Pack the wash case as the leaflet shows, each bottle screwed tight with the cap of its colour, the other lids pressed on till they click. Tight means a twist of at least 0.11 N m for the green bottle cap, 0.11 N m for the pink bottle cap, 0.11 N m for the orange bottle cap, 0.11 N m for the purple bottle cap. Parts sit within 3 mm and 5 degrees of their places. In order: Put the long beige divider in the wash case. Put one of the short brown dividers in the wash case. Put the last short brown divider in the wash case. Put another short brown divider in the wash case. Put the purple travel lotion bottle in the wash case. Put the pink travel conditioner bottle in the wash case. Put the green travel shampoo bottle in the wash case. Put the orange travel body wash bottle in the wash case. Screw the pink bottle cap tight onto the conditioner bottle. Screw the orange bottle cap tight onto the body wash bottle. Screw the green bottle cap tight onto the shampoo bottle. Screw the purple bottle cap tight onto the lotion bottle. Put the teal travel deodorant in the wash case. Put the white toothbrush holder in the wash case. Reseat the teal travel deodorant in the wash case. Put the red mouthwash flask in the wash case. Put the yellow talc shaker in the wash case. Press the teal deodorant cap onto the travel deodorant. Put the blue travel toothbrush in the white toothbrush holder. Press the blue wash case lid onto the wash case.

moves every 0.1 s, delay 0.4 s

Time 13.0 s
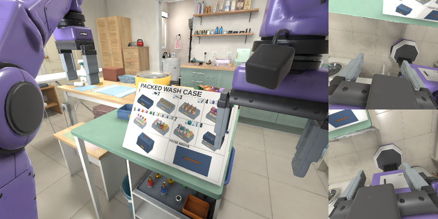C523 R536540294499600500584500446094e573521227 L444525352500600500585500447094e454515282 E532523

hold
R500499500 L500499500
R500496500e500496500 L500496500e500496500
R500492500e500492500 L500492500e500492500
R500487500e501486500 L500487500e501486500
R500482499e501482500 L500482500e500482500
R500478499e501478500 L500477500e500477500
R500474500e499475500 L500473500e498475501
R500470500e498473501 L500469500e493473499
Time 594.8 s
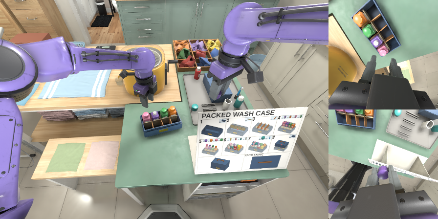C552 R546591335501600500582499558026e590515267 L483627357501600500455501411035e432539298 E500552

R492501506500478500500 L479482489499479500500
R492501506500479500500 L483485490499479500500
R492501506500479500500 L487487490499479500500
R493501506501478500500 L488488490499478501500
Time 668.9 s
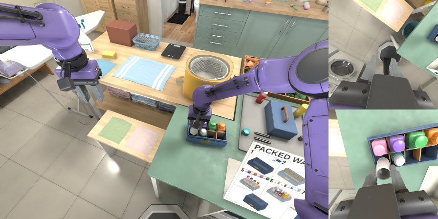C552 R540657344500600499599500483036e572539298 L445591329501600500600499500035e422506254 E500552

R500507500
R500506500
R500506500
R500507500
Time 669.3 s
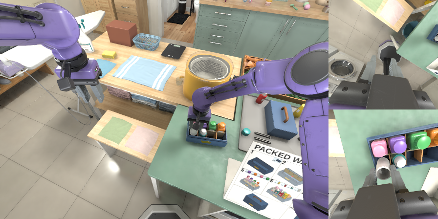C552 R540660344500600499598500483036e571541299 L445591329501600500600499500035e422506254 E500552

R500507500
R500507500
R500507500
R500507499
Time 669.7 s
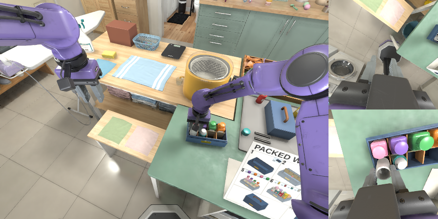C552 R540662344500600499598500483036e571542299 L445591329501600500600499500035e422506254 E500552

R500506499e502506502
R500506500
R500506500
R500506501
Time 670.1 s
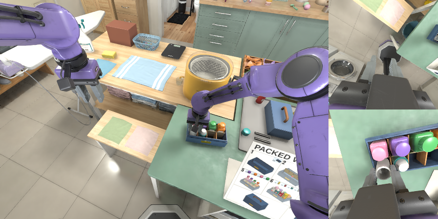C552 R540664344500600499598500483036e570544300 L445591329501600500600499500035e422506254 E500552

R500506500
R500506500
R500506499
R500505500
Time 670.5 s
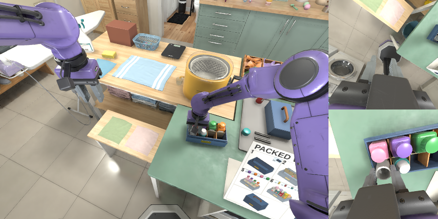C552 R540666344500600499599500483036e570546301 L445590329501600500600499500035e422506254 E500552

hold
hold
hold
R500500500500499500514
